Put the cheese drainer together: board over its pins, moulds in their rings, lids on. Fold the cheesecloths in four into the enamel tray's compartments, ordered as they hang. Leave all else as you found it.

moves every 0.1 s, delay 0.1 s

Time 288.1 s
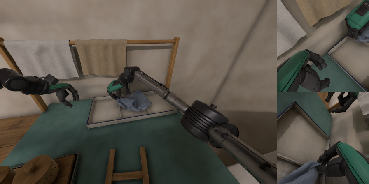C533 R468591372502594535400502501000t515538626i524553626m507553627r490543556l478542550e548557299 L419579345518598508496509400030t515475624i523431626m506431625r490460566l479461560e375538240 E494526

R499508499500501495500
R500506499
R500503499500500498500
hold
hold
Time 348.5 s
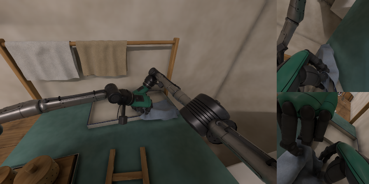C533 R502601361501599486405497469023t516526624i524564626m506565625r490541567l479539560e546552300 L510591342514592537403521485000t514460625i525451625m506447626r490457556l478458551e407544281 E494526

Rt499504500i500494500m500495500
Rt499504500i500494500m500495500
Rt500504500i500494500m500495500
Rt500505500i500493500m500495500
Rt500505500i500493499m500495500
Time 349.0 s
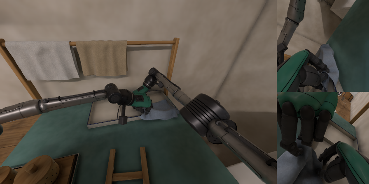C533 R502601361501599486405496469012t515531624i524557626m506558625r490541567l479539560e546552300 L510591342514592537403521485000t514460625i525451625m506447626r490457556l478458551e407544281 E494526

Rt500506500i500492499m500495500
Rt500506500i499493499m500495500
R500502500t500506500m500495500
Rt500507500m500494500
Rt500506498m500498499
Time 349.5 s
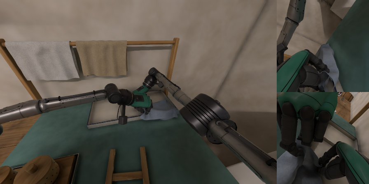C533 R501601361501599486405496469001t515534626i524549625m507552626r490541567l479539560e546552300 L510591342514592537403521485000t514460625i525451625m506447626r490457556l478458551e407544281 E494526

Rt501512497i499495499m499496498r500500498l500500499
Rt501516495i498494498m499494497r500500497l501500497
Rt501516495m499493497
Rr500500497
Rt501515495i498493497r500500497l501500497
R501502501t502519494i497492497m499492496
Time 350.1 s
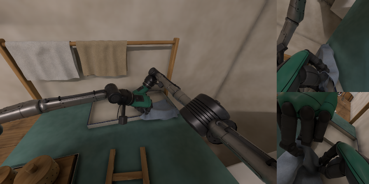C533 R501601361501599486405496469000t515537625i524549625m506550626r490541563l479539557e546553300 L510591342514592537403521485000t514460625i525451625m506447626r490457556l478458551e407544281 E494526

Ri497492497r500500497
R502500501501501500500r500500497l500500498 L501499501
R502497502l500500498 L501498501
R503493503502502500500r500501497l500500498 L502496502501499500500
R503488504503503500500t502517494l500501498 L502495502
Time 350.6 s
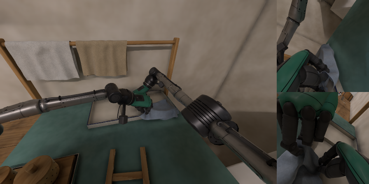C533 R502601361501599487405497470000t514538625i524548625m505549625r490540559l479539553e548553300 L510591343514592537403520485000t514460625i525451625m506447626r490457556l478458551e407544281 E494526

R505486505504504499500t502513496i498494498m501495498 L503494502501499500500
R506484505504504499500t502510497i498495498m501497498r499501499 L503493502501499500500
R507483506504504500500l500501500 L504492503501498500500
R508482507504504501500 L505491504
R510482507505504501500m499496498r500501501l500501501 L508490505501498500500
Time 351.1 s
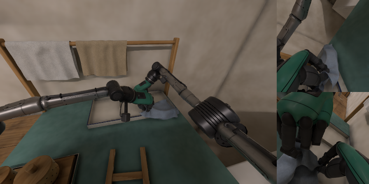C533 R504594364501600493403499475000t514538625i524548625m507549625r490542557l479540552e554555300 L511588344513591539404521483000t514460625i525451625m506447626r490457556l478458551e409543282 E494526

R512483507506504501500 L511489505
R514484508506504502500 L513488506502499501500
R515484509506505502500 L514487507502499501500
R515483510506505502500 L514487508502498500500
R516483510507504502500 L515487508502498500500
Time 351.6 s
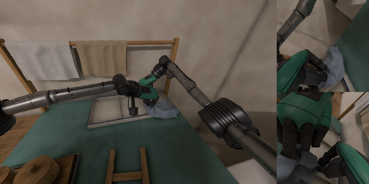C533 R511585369498600504401499483000t514538625i524548625m506549625r490542558l478541553e562555300 L517582347511591541404520481000t514460625i525451625m506447626r490457556l478458551e414541285 E494526

R517483510507504502500 L515487508502498500500
R517484510507504502500 L515487507502499500500
R516485510507504502500 L515487507502499500500
R516485510507504502500 L514486509502499500500
R515484511507504501500 L515485509502499500500e517490505
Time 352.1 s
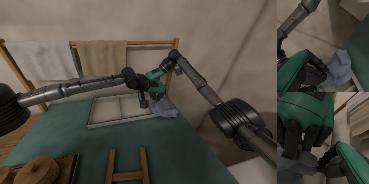C533 R519577375495599516401497490000t514538625i524548625m506549625r490542558l478541553e569555299 L525576351510589544404521480000t514460625i525451625m506447626r490457556l478458551e421538288 E494526

R516484512507504501500 L515484510502498500500
R515484512507504500500 L515484510
R516485512507504500500 L514485511502499499500
R513487512506503500500 L511488512
R510490513505502500500 L509491513502499499500
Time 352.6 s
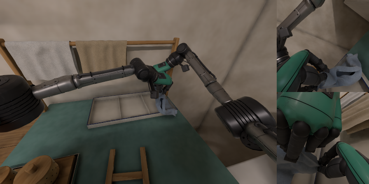C533 R527569381496596528400497497000t514538625i524548625m506549625r490542558l478541553e573553298 L532568357510588546405522478000t514460625i525451625m506447626r490457556l478458551e430534290 E494526

R506493513504501500500 L506494513
R502496513 L504496512
R500498511501501500500 L502499510
R500499508 L501499508
R500499504 L500499505
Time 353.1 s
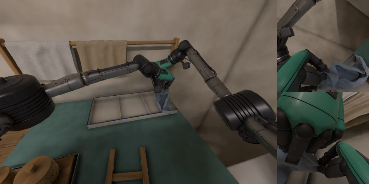C533 R529566387496595532400497498000t514538625i524548625m506549625r490542558l478541553e571548299 L534566363510588547405523478000t514460625i525451625m506447626r490457556l478458551e436534291 E494526

R500500502 L500499502
L500499501
hold
hold
hold
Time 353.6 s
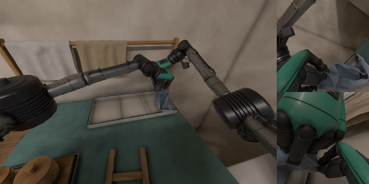C533 R529566388497595532400497499000t514538625i524548625m506549625r490542558l478541553e570547300 L534566364510587548405523478000t514460625i525451625m506447626r490457556l478458551e437535291 E494526

hold
hold
hold
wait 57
R500499500
R500498501 L499499501
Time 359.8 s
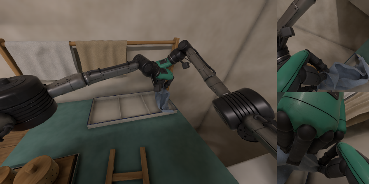C533 R529567388497595532400497499000t514538625i524548625m506549625r490542558l478541553e570547300 L534566364510587548405523478000t514460625i525451625m506447626r490457556l478458551e437535291 E494526

R499497502501500500500 L498498502
R497496504 L496496503
R495496505501501500500 L495495505
R494494507502501500500 L494494507
R494493507502502500500 L494494507
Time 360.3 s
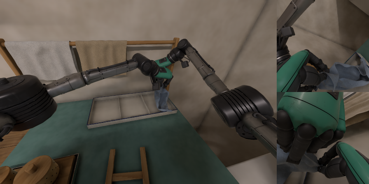C533 R528565390497594533400497499000t514538625i524548625m506549625r490542558l478541553e568545300 L533565366510587548405523478000t514460625i525451625m506447626r490457556l478458551e437535291 E494526

R494493507 L495495507
R494494506501501500500 L495496507500500501500
R496495505502501500500 L496497505
R498497503 L497496503
R499498502 L499497502
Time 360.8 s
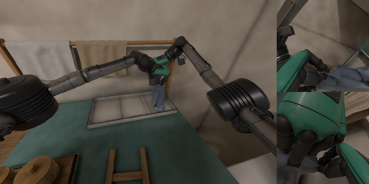C533 R526562393497593535400497501000t514538625i524548625m506549625r490542558l478541553e564540301 L531563369509588547405522478000t514460625i525451625m506447626r490457556l478458551e438534291 E494526

hold
hold
hold
hold
hold
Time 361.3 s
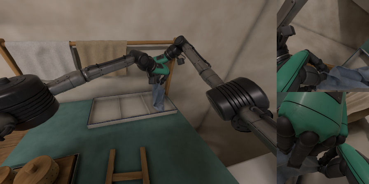C533 R525562394497593536400497501000t514538625i524548625m506549625r490542558l478541553e563540301 L530562370509588547405522478000t514460625i525451625m506447626r490457556l478458551e438534291 E494526

hold
L500499499
L501498499
R501498499500499500500 L501496498
R502496498499498500500 L502494497
R502495497499497499500 L502492497
R503494497499496499500 L503490496501500499500
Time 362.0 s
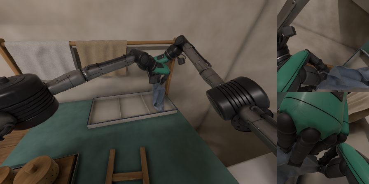C533 R526561394497593536400497500000t514538625i524548625m506549625r490542558l478541553e563539301 L531561369509588547405522478000t514460625i525451625m506447626r490457556l478458551e438534291 E494526

R504493497499495498500 L505488495e499492499
R505492496498495498500 L506487495501500499500e501491499
R505493496498496499500 L508488495e505492500
R505494496499497499500t502513496i498495498m500495498r500500499 L509490496
R506498496t502514495i498494497l500500499 L511495496
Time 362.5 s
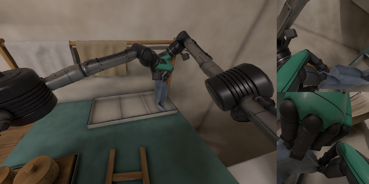C533 R528558392496594533400499493000t514538625i524548625m506549625r490542558l478541553e558530301 L533555368510587549405524478000t514460625i525451625m506447626r490457556l478458551e439530291 E494526

R507497497t502516495m500494497r500500498 L513495497
R508499498t502517494i497493497m499493496 L513497498
R506500498t502519493i497493497r500501499l500500499 L511498498501500499500
R504500499 L509499497
R503500499 L506499497
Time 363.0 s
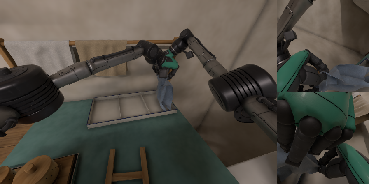C533 R531557390497595532400500491000t514537625i524547625m506549625r490543556l478541551e561532301 L539553367510587549405524478000t513460625i525451625m506447626r490457556l478458551e444529291 E494526

L504499498
L503499498
R500500500
hold
hold
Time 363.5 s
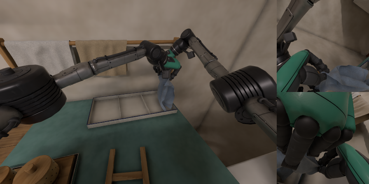C533 R532557390497595532400500491000t514537625i524547625m506548625r490543556l478541551e562532301 L541553366511586549406524478000t513460625i525451625m506447626r490457556l478458551e445529291 E494526

hold
hold
hold
hold
hold
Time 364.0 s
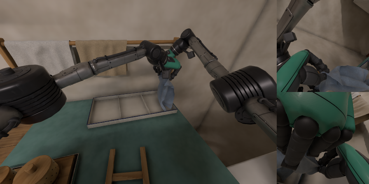C533 R532557390497595532400500491000t514537625i524547625m506548625r490543556l478541551e562532301 L541553366511586549406524478000t513460625i525451625m506447626r490457556l478458551e445529291 E494526

hold
hold
hold
R500500500
R500499499 L501498500500500499500
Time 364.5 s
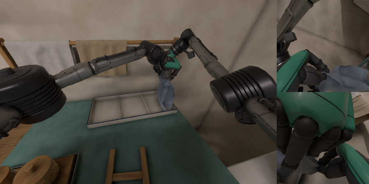C533 R532557390497595532400500491000t514537625i524547625m506548625r490543556l478541551e562532301 L541553366511586549406524478000t513460625i525451625m506447626r490457556l478458551e445529291 E494526

R501498499 L501496500500500498500
R502497499500501500500 L501494501501500496500
R502496499500502500500 L501492501501500495500
R502496498 L502491502501500495500
R502496498500501500500t502514495i498495498m500495497 L503492503501500496500
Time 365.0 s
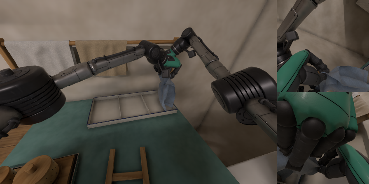C533 R533556390497595533400500492000t514537625i524547625m506548625r490543556l478541551e564533301 L541552367514586550407528478000t513460625i525451625m506447626r490457556l478458551e444530291 E494526

R504498499500501500500t502510497i498497499m500497499 L505494503501500497500
R504499499r500500501l501500501 L506497502501500498500
R504499500r500499501 L506499501
R502499500 L504500501
R501499499m500497498 L502500500
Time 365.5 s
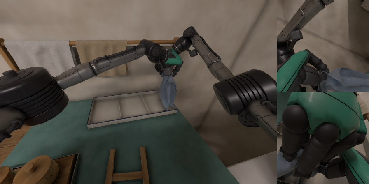C533 R534555389498595532400500494000t514537625i524548625m506549625r490543557l478541552e565534301 L544549368519584551408533479000t513460625i525451625m506447625r490457556l478458551e446530291 E494526

Rr500500501l500500501
hold
R500500500
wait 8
L500500500
R499501500 L499502500
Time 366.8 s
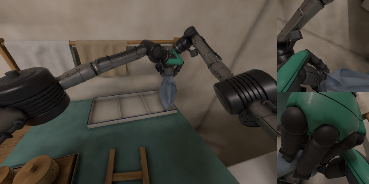C533 R535555389498595532400500494000t514537625i524548625m506549625r490542558l478541553e566534301 L544549368519584551408534479000t513460625i525451625m506447625r490457556l478458551e447530291 E494526

R498503500 L499505499
R498506500 L497509498
R497507500 L496511498500500501500
R496509500500501500500 L495513498e494501500
R495509500 L495514498500500502500
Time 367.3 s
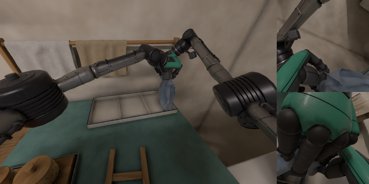C533 R534557389498595532400500494000t514537625i524548625m506549625r490542558l478541553e566536301 L543553368518584551408533479000t513460625i525451625m506447625r490457556l478458551e445532291 E494526

R494509500 L493514497
R493511499 L492516497499500501500
R491511499 L490515498499500501500
R491511499500501500500 L489515498499500502500
R490511498 L487515498499500502500
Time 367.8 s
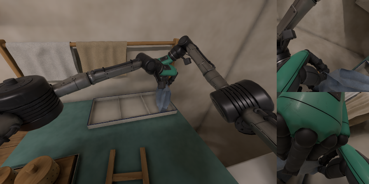C533 R530563390498595532400500495000t514537625i524548625m506549625r490542558l478541553e566541301 L539562367516585550407531478000t513460625i525451625m506447625r490457556l478458551e441535291 E494526

R489512498 L486515496498501502500
R488512497499500500500 L485514496
R487512497 L485513497499500502500
R487511498e502509500 L485514497499500502500
R488512498500501500500e502509500 L485514496e486502498
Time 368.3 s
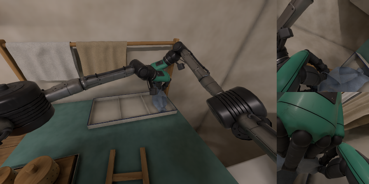C533 R524569389499595532400500496000t514537625i524548625m506549625r490542558l478541553e566546301 L532569366514586548406527478000t513460625i525451625m506447625r490457556l478458551e434538291 E494526

R489512497 L486515496
R487511497 L486511496
R487514496 L485515494
R486513497 L485514495
R488512497 L486513497
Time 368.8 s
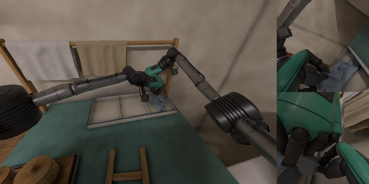C533 R518575387499595532400500497000t514537625i524548625m506549625r490542558l478541553e566550300 L524576363513587548406526478000t513460625i525451625m506447625r490457556l478458551e427540289 E494526

R490512497 L488512497
R493509498 L491508498
R495506498 L493505498
R497503499 L496503498
R498501500 L498502499
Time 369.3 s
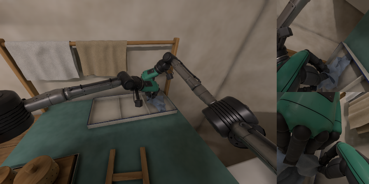C533 R514580386499595532400500497000t514537625i524548625m506549625r490542558l478541553e565554300 L519581362513587548406526478000t513460625i525451625m506447625r490457556l478458551e422542288 E494526

hold
hold
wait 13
L499500499
R499500499 L497500499
R498500499 L495501499500500501500
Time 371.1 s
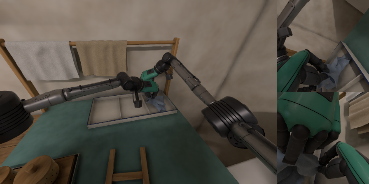C533 R514580386499595532400500497000t514537625i524548625m506549625r490542558l478541553e564554300 L519581362513587548406526478000t513460625i525451625m506447625r490457556l478458551e421543287 E494526

R496501499499500499500 L493501498499500501500
R494501498 L491501497499500501500
R493501497499499499500 L489501497499500501500
R493501497499499499500 L487501497499500501500
R493502498499499498500 L487501497499500502500
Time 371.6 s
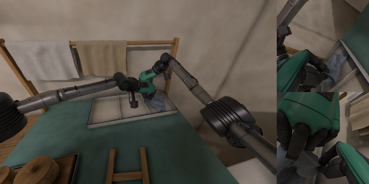C533 R511581385500595530400501496000t514537625i524548625m506549625r490542558l478541553e563554300 L515582361512588547406524478000t513460625i525451625m506447625r490457556l478458551e418543286 E494526

R493502498 L487501497498500502500
R493502497499500499500 L487501497e491496497
R493502497499500499500 L488501497499500501500
R494502498499499499500 L488501497499500501500
R494501498499499499500i499495498 L489500497499500501500
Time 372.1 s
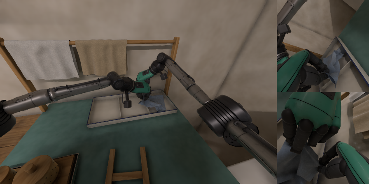C533 R508582384502596529400504495000t514537625i524548625m506549625r490542558l478541553e561554300 L508582359510589545405522478000t513460625i525451625m506447626r490457556l478458551e413541284 E494526

R496501498 L491501497499500501500
R497501499500500499500 L494501497
L496500498
hold
R500500500t501511497
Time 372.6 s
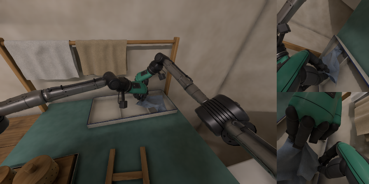C533 R506582383503596528400505495000t515538625i525549625m506549625r490542558l478541553e559553300 L505583358509589544405521477000t513460625i525451625m506447626r490457556l478458551e410541283 E494526

Rt501512497i497494498m500495498r500500499l501500499
Rt501514496i497493498
Rt502515495i497492497m499494497r500501498l500500499
Rt502516494m499493496
Rt502518494i496491497m499492496
Rm499492496l500501499
hold
Ri497490496
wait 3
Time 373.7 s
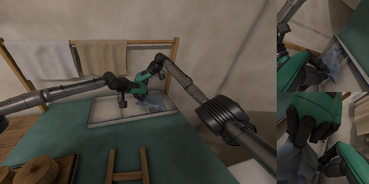C533 R506582383503596528400505495000t515539625i525549625m507550626r490543556l478542551e559553300 L505583358509589544405521477000t513460625i525451625m506447626r490457556l478458551e410541283 E494526

R499500499 L499500499
R498500499499500500500 L497501499
R497501498499499499500 L495501499499500501500
R494501497499499499500t501516494i496491497 L493502498
R493501497498499499500t501512495i497493497m499494497 L491502498499500501500
R492501497498499499500t501509497i497495498m499496498 L489503498499499501500
